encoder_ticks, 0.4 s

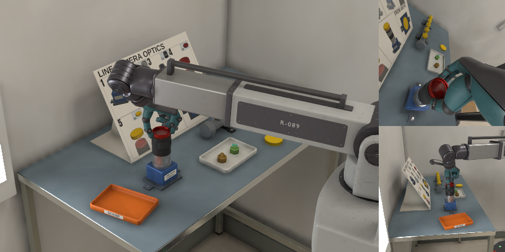R joints -8 92 170 -31 -114 123, 646 -11 168, 0 -1 -100, -53 -85 1, 46, tips 14 16 122, 23 77 123, 6 76 123, -8 29 63, -17 32 56. Torso joints 697. Camera -174 1270 1079, 43 -75 -51, -87 -50 1
1955,3092,170,1697,746,3443,46,14,16,122,23,77,123,6,76,123,-8,29,63,-17,32,56,697

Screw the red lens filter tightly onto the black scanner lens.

1955,3093,172,1698,746,3442,49,14,14,122,23,78,123,6,79,123,-9,29,63,-17,32,57,697
